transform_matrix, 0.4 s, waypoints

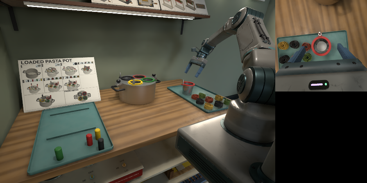R 596 -270 1043, 4 46 -89, 100 -9 0, 102. Base. Camera -141 531 1308, 83 -42 -38, -44 -90 2
matrix: 0.083 0.996 0.040 0.596 0.882 -0.092 0.463 -0.270 0.465 -0.003 -0.885 1.043; gripper: 0.102
base: 0.000 0.000 0.000

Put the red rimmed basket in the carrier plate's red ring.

matrix: 0.052 0.998 0.027 0.593 0.880 -0.059 0.471 -0.283 0.472 0.000 -0.882 1.019
